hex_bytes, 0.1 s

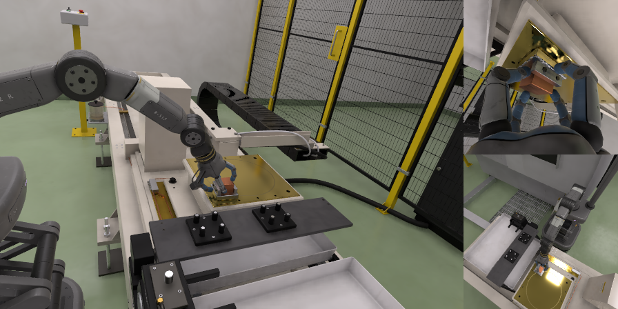R 33 465 774, 42 84 34, -36 -19 91, 47, tips 0 -29 122, 36 0 123, 0 31 123, -37 0 124. Camera 785, 6 42 90, 99 -14 0

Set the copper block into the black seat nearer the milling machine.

8007FF80080080080051080081F8037D48007F78007F4800825800801
